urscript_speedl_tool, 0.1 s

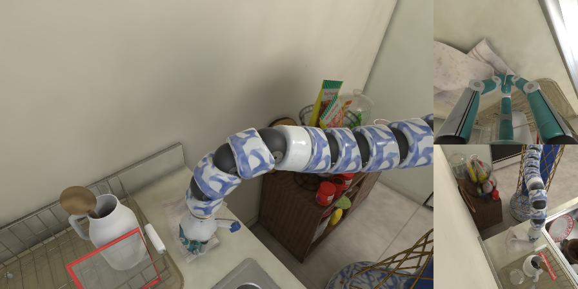R -85 632 327, -20 98 -6, -54 -17 -82, 0, tips 0 -9 148, 5 4 148, -5 4 148. Camera 1573, -2 64 77, 100 4 0

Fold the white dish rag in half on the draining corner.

speedl(in_tool([-0.001, -0.017, -0.042, 0.02, -0.02, 0.17]), a=5)
rq_move(178)
set_thumb([0.000, 0.000, 0.000])
set_index([0.000, 0.000, 0.000])
set_middle([0.000, 0.000, 0.000])
